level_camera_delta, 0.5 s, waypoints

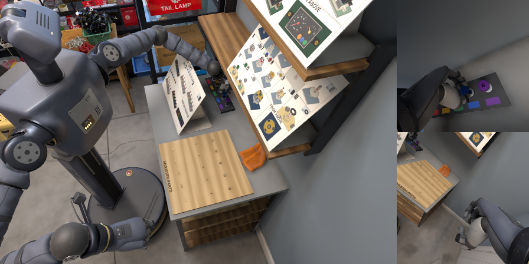R -177 730 164, 0 100 1, 93 0 38, 11, tips 17 28 107, 17 66 108, 6 43 74, -10 40 66, -21 39 60. L 145 1017 1012, -12 99 -7, -84 -14 -52, 18, tips 17 -31 124, 24 -64 125, 6 -65 124, -10 -40 63, -21 -40 57. Base. Camera 1082, -1 81 58, 100 1 0

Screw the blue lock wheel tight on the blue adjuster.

R500500499500499500501t500500500i500500500m500500499r500500500l500500499 L500500500499574500485t499482494i498511497m500509496r500500495l500499497 B500500500
